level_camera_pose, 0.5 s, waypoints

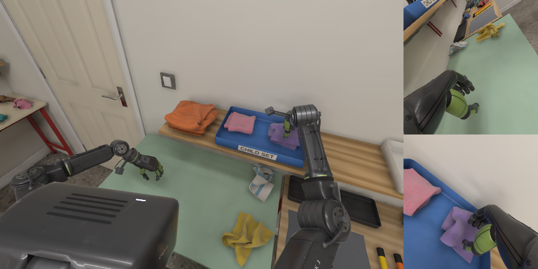R 353 535 618, 6 99 15, 37 -16 92, 40, tips 15 20 124, 21 74 125, 4 74 125, -12 75 122, -27 77 109. L -235 780 560, 1 100 0, -100 1 -4, 31, tips 15 -24 124, 21 -69 125, 4 -70 125, -13 -70 122, -27 -72 109. Base. Camera 923, 0 67 75, 100 0 0
R588634404506599515537484592040t500500500i500500500m500500500r500500500l500500500 L441695390501600500400501496031t500500500i500500500m500500500r500500500l500500500 B500500500

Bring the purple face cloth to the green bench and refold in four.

R589641406506599514538485591040m500501500 L441695390501600500400501496030r500500499
